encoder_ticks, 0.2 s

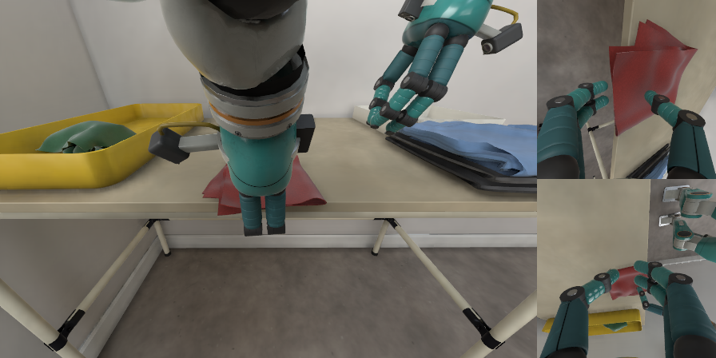R joints 96 78 -62 117 104 -73 -115, 459 -156 106, -1 34 -94, -100 8 3, 20, tips 0 -19 145, 12 18 147, -12 18 147. L joints 108 34 -91 131 47 -98 -53, 402 8 15, 55 0 -84, 84 7 55, 50, tips 0 34 146, 12 -33 147, -12 -33 146. Torso joints 386. Base. Head 0 29. Camera 187 0 157, 88 0 -48, 0 -100 0
3136,2934,1347,3376,3230,1213,742,20,0,-19,145,12,18,147,-12,18,147,3277,2436,1015,3543,2584,937,1449,50,0,34,146,12,-33,147,-12,-33,146,386,0,0,2048,2049,2374

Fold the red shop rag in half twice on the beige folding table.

3135,2934,1346,3376,3230,1214,742,20,0,-19,145,12,18,147,-12,19,147,3278,2441,1016,3536,2584,946,1440,50,0,34,146,12,-33,147,-12,-33,146,386,0,0,2048,2049,2375
